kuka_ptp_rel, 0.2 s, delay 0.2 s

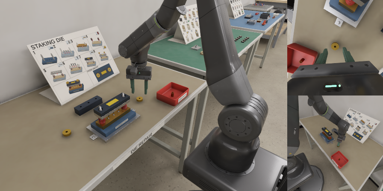R joints -6 35 94 0 51 -120, 519 -18 57, -1 0 -100, 82 58 -1, 50. Torso joints 439. Base. Camera -36 546 544, 57 -61 -54, -73 -68 0

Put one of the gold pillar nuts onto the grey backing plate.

PTP_REL {A1 0.06, A2 0.18, A3 -0.01, A4 0.00, A5 -0.15, A6 -0.06}
